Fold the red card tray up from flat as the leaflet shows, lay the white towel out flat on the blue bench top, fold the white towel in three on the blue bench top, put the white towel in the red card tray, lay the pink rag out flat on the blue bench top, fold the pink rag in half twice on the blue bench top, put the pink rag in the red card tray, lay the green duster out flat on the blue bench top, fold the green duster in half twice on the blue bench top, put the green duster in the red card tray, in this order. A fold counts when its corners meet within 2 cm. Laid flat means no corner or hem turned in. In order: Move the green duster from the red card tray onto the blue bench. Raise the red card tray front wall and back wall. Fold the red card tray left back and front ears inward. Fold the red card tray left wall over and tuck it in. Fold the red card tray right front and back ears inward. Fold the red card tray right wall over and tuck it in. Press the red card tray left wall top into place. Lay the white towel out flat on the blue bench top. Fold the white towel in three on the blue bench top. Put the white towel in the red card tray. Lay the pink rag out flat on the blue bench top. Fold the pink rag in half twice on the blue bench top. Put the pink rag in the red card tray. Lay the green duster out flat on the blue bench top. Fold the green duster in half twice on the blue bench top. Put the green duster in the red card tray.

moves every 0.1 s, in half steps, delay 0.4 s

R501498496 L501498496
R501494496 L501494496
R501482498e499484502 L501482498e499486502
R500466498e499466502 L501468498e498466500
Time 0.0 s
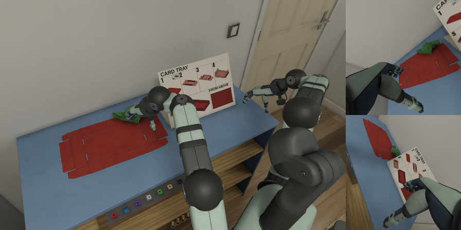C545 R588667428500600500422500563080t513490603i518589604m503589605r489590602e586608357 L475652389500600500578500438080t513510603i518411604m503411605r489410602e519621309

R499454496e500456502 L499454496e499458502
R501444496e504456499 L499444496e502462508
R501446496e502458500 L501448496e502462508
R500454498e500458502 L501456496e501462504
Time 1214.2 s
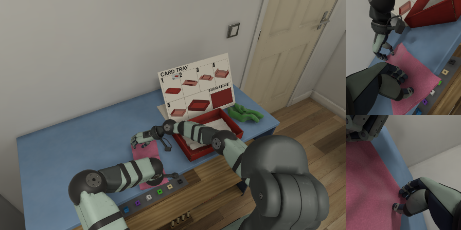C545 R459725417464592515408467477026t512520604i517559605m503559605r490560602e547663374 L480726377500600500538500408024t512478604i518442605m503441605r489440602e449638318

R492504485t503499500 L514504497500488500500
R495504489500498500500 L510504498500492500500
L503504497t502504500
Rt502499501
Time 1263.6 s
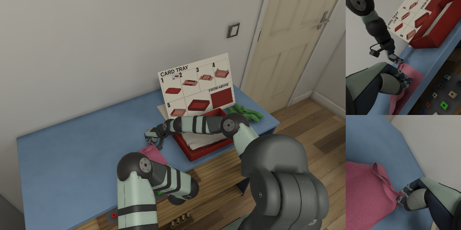C545 R475723421495600503415495553000t514538602i516549605m503546604r489543602e552642375 L495721377487593533532536412000t514461602i519457605m503454604r489459602e476632327

hold
hold
hold
hold
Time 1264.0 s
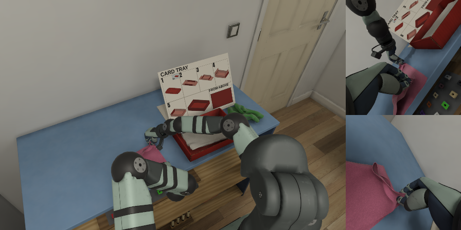C545 R475723421495600503415495553000t514538602i516549605m503546604r489543602e552642375 L494719378488594532532534412000t514461602i520457605m503454604r489460602e474630327

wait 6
L496488499
L492476500498500499500
L489472497495500497500
L490472494496500499500
L495474495496500499500
L500478498
L500482498498500499500
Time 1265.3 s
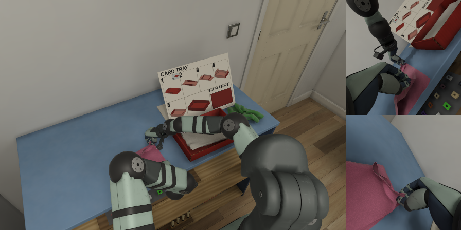C545 R475723421495600503415495553000t514538602i516549605m503546604r489543602e552642375 L493716378489595531532533411000t514461602i520457605m503454604r489460602e471627324

L500484498496500499500
L498484500
L498484499498500499500
L498490499
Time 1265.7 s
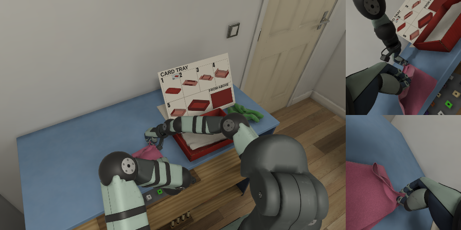C545 R475723421495600503415495553000t514538602i516549605m503546604r489543602e552642375 L492711378490595528533530410000t514461602i520457605m503454604r489460602e469623321

L500496498
hold
hold
hold
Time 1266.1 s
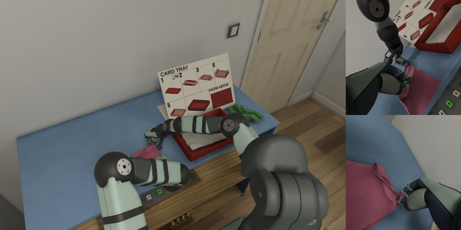C545 R475723421495600503415495553000t514538602i516549605m503546604r489543602e552642375 L491708378491596526533528410000t514461602i520457605m503454604r489460602e467621319

hold
L490496494
L481494490
L479496489
L479498489
L482498492
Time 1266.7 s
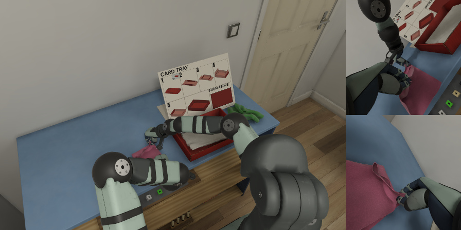C545 R475723421495600503415495553000t514538602i516549605m503546604r489543602e552642375 L491708378491596526533527410000t514461602i520457605m503454604r489460602e466620319

L486498493
L488500493
L489500490
L489500490
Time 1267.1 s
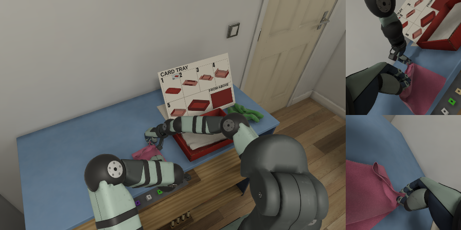C545 R475723421495600503415495553000t514538602i516549605m503546604r489543602e552642375 L486707376491596526533527410000t514461602i520457605m503454604r489460602e462620316

L490500492
L495500495
hold
hold
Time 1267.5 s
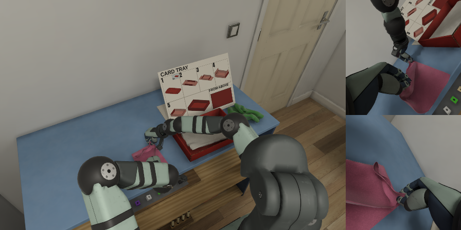C545 R475723421495600503415495553000t514538602i516549605m503546604r489543602e552642375 L483707375491596526533527410000t514461602i520457605m503454604r489460602e459619315

hold
L501506498
L501514498
L503518497
L508516498
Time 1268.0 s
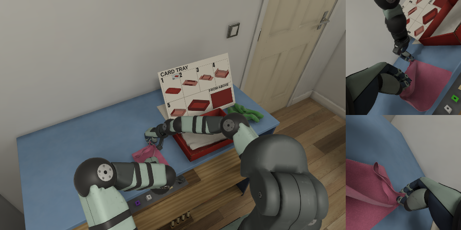C545 R475723421495600503415495553000t514538602i516549605m503546604r489543602e552642375 L482708375491596526533527410000t514461602i520457605m503455604r489460602e458619314

L511514501
L513512503502500501500
L513512503
L513512501
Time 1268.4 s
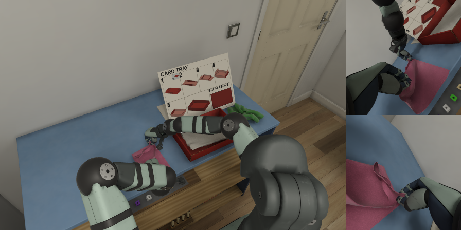C545 R475723421495600503415495553000t514538602i516549605m503546604r489543602e552642375 L483711375491596526533527410000t514461602i520457605m503455604r489460602e459622316

L515510500
L515510500502500501500
L517512502
L517514502502500501500
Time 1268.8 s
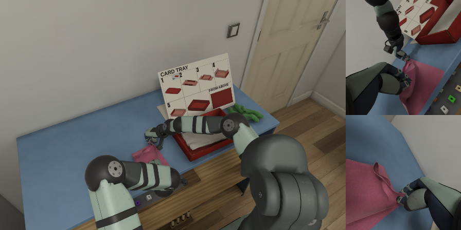C545 R475723421495600503415495553000t514538602i516549605m503546604r489543602e552642375 L485714376490596527533528410000t514461602i520457605m503455604r489460602e463624320

L517512502504500501500
L517510504
L519510503502500501500
L517510502502500501500
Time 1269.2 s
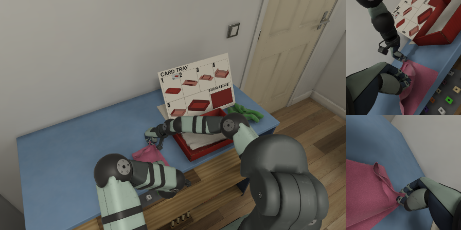C545 R475723421495600503415495553000t514538602i516549605m503546604r489543602e552641375 L489717377489595528532530410000t514461602i520457605m503455604r489460602e467627323

L511504501
L504500499
hold
hold
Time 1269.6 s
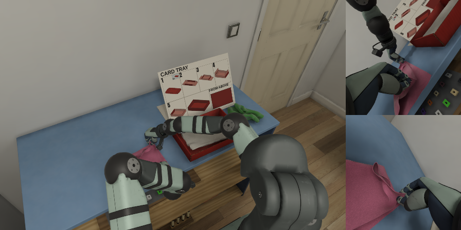C545 R475723421495600503415495553000t514538602i516549605m503546604r489543602e552642375 L492719378489595530532532411000t514461602i520457605m503455604r489460602e472630326

hold
L506500499502500500500
L511502501
L511502501
